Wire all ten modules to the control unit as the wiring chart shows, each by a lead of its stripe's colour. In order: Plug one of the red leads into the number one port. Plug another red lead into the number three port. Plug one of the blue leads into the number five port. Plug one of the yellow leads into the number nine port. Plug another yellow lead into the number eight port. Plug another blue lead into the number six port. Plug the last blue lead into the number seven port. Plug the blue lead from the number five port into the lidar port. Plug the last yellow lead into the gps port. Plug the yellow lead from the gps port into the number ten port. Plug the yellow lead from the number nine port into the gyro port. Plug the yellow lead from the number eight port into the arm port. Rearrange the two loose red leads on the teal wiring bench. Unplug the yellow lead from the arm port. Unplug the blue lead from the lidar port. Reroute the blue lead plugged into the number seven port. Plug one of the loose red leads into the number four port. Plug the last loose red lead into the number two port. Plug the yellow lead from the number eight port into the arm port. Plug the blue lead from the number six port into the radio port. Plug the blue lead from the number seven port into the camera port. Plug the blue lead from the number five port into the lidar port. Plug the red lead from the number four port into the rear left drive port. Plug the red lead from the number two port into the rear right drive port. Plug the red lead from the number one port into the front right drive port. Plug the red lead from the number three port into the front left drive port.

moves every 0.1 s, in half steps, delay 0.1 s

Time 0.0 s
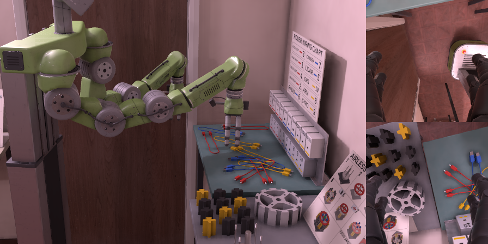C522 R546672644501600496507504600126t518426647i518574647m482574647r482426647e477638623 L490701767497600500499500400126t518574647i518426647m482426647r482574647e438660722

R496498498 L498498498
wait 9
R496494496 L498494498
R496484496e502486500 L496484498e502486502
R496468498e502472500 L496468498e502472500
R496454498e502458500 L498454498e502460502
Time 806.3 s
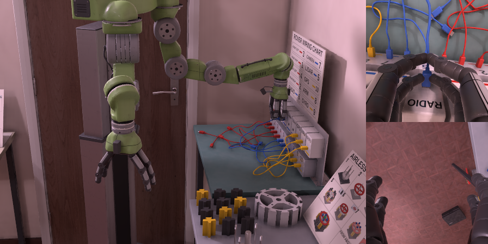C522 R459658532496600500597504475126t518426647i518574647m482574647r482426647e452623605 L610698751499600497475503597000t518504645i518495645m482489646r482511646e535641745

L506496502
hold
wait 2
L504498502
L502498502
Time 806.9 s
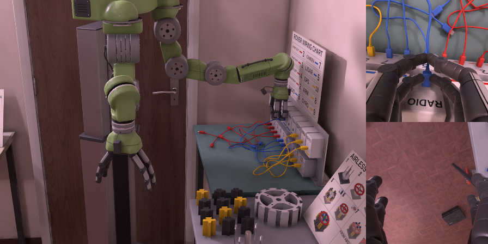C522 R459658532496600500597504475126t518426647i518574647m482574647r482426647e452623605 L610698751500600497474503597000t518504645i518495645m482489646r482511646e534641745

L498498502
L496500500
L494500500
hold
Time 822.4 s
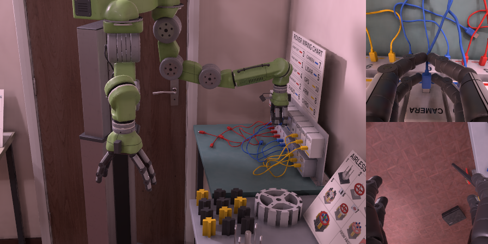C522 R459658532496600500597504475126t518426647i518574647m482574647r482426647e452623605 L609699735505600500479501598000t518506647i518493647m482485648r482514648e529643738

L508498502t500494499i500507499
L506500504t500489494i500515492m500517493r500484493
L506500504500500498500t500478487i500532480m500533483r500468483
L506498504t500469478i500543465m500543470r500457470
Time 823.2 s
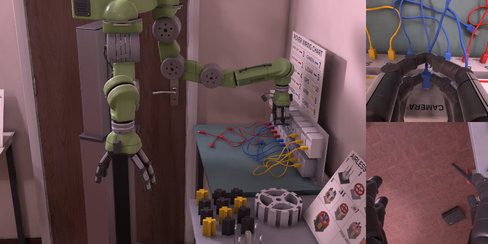C522 R459659532496600500597504475126t518426647i518574647m482574647r482426647e452623605 L610699735506600501480501598000t519503647i518496647m482489646r482510646e531642738

L514496504
hold
hold
hold
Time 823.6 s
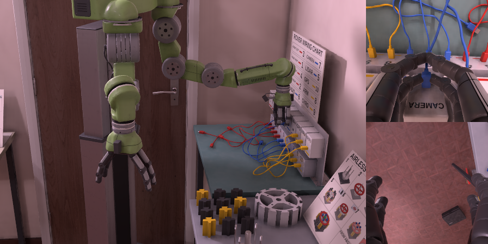C522 R459659532496600500597504475126t518426647i518574647m482574647r482426647e452623605 L612699735506600501480501598000t519503647i518496647m482489646r482510646e532642738

L504496502
L500498502
L498498502
L494498502
hold
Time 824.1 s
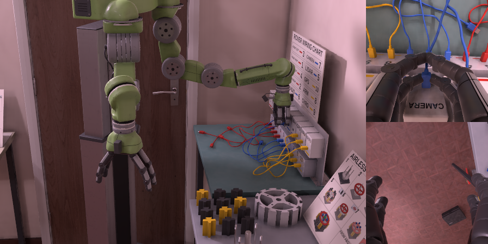C522 R460659532496600500597504475126t518426647i518574647m482574647r482426647e452623605 L611699735506600501479501598000t519503647i518496647m482489646r482510646e531642738

hold
hold
L498498502i500541467m500542471r500459471
L500498502t500480486i500531478m500533480r500468480
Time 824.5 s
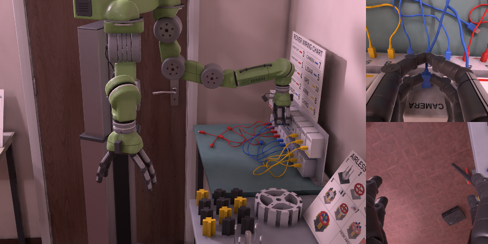C522 R460658532496600500597504475126t518426647i518574647m482574647r482426647e452623605 L611699735506600500480501598000t519503647i518496647m482489646r482510646e531642738

L502498502t500498496i500508493m500512494r500488494
L500498502t500512500i500490499m500497500r500504500
L498496502t500513500i500487500m500494500r500506500
L496496502t499513501i500485501m500494500r500506500
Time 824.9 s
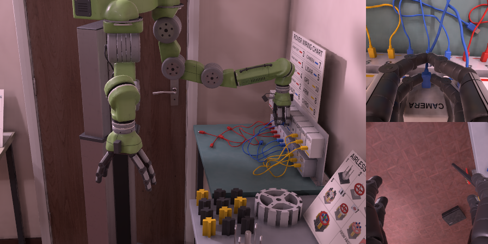C522 R459659532496600500597504475126t518426647i518574647m482574647r482426647e452623605 L611699735506600500479501598000t519509645i518493645m482487647r482513646e531642738

L496492502t500505501i500492501
L498490502i500498500m500499500r500501500
L496482504t500499500
L488474510498496502500t500499500m500501500
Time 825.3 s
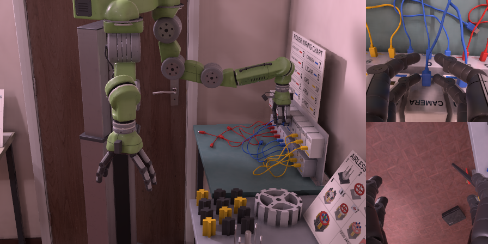C522 R460658532496600500597504475126t518426647i518574647m482574647r482426647e452623605 L611697735506600500479501598019t519517647i518482646m482483647r482517646e531642738

L470468523498488506500
L455468535498480510500
L457480537496472512500
L469494533496466512500
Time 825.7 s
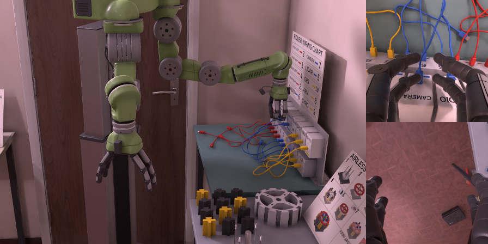C522 R459659532496600500597504475126t518426647i518574647m482574647r482426647e452623605 L604691740502600500469501595017t519516647i518483646m482483647r482517646e527638741

L477502530494464512500
L481504528494466512500
L481504528492466512500
L481504528492464510500e500494518
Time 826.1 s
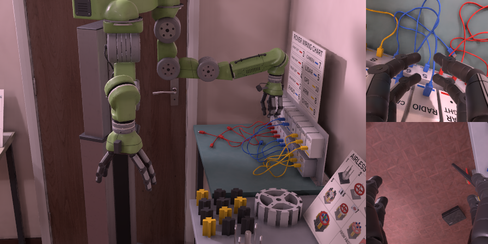C522 R459658532496600500597504475126t518426647i518574647m482574647r482426647e452623605 L598691746495600495446501584017t519516647i518483646m482484647r482517646e526635744

L481502528492464508500
L479502528492466508500
L479504528490466508500
L479506528490466508500
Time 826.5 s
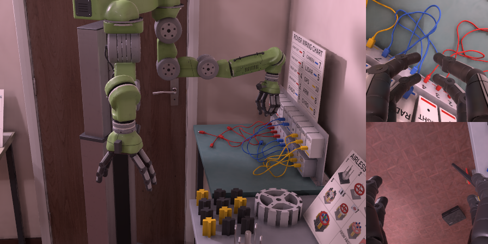C522 R459658532496600500597504475126t518426647i518574647m482574647r482426647e452623605 L592692751491599487426502567017t519516647i518483646m482484647r482517646e524634748

L481504528490466508500
L480504526490466506500
L482510526488464506500
L486522524488466506500
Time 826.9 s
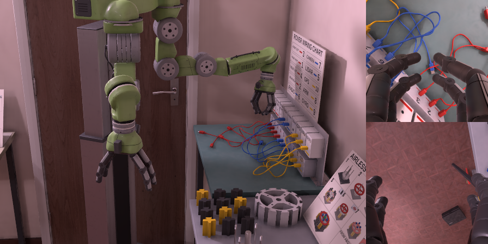C522 R460658532496600500597504475126t518426647i518574647m482574647r482426647e452623605 L588693754490597478413502549017t519516647i518483646m482484647r482517646e522633751

L496550520486468504500
L506576512486470502500
L510588500488478502500
L508584486492486500500
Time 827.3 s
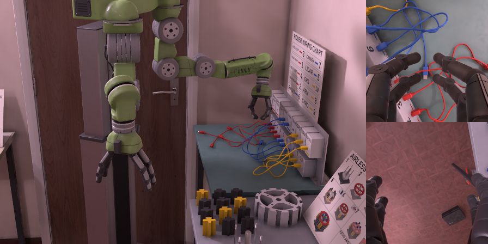C522 R459658532496600500597504475126t518426647i518574647m482574647r482426647e452623605 L586706756493594465403502524017t519516647i518483646m482484647r482517646e522639755

L506572482498492498500
L504558482502496498500
L500544486506498496500
L498536492508500496500
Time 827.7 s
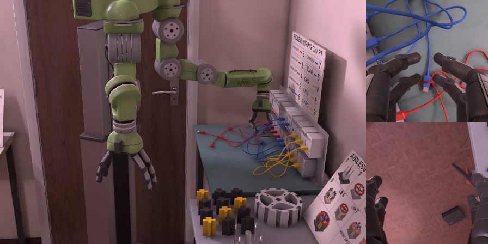C522 R460658532496600500597504475126t518426647i518574647m482574647r482426647e452623605 L588719753495593463402502519017t519516647i518483646m482484647r482517646e523643754

L498528500510502496500
L500520504510504496500
L500518504512504496500
L500516504512504498500
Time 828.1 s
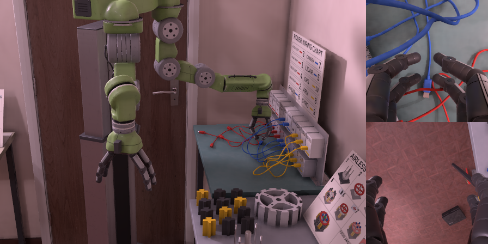C522 R459658532496600500597504475126t518426647i518574647m482574647r482426647e452623605 L588726752497595470402503521017t519516647i518483646m482484647r482517646e521647752

L498512504510502498500
L498508502508502498500
L498506502
hold
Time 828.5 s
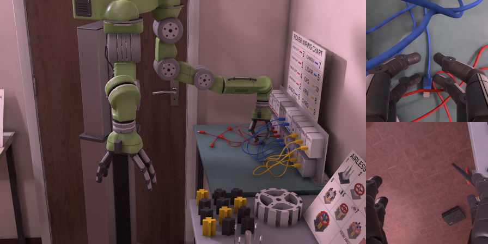C522 R460658532496600500597504475126t518426647i518574647m482574647r482426647e452623605 L588729753497597477403503523017t519516647i518483646m482484647r482517646e520648751

L500500504502500500500
hold
hold
hold
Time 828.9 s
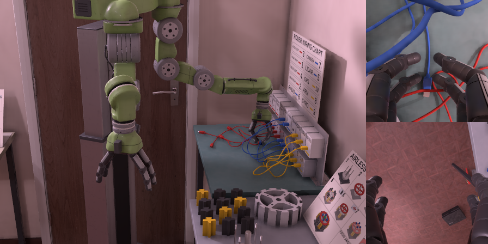C522 R460658532496600500597504475126t518426647i518574647m482574647r482426647e452623605 L589729754497598478403502523017t519516647i518483646m482484647r482517646e520648751

Lt500502500i500499500m500499500r500501500
hold
Lt500501500
L498500502502502500500m500499500
L498502504504502500500
L498504504506502500500
L498506506508504500500
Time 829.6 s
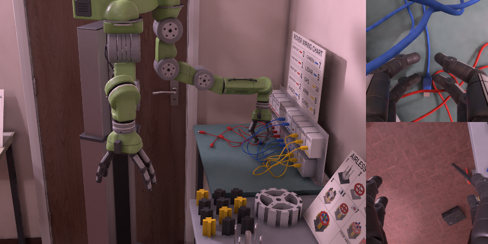C522 R459658532496600500597504475126t518426647i518574647m482574647r482426647e452623605 L588729754497598480403502524019t519518647i518482646m482482647r482518646e520649750

L498508506512504500500
L500510506512504500500
L500512506512504502500
L500512506510504500500
